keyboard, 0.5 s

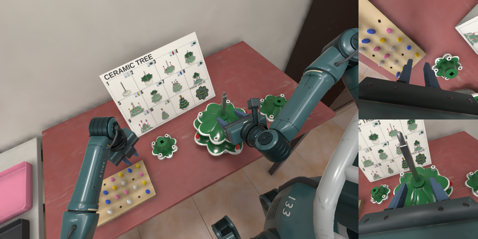R 85 542 361, -34 52 78, 92 0 39, 55. L -266 614 268, 0 100 0, 56 0 83, 28. Base. Camera 1518, -12 82 56, 99 15 0

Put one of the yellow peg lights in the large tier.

R> d65 r18 w31 k3 q2 l2 z10
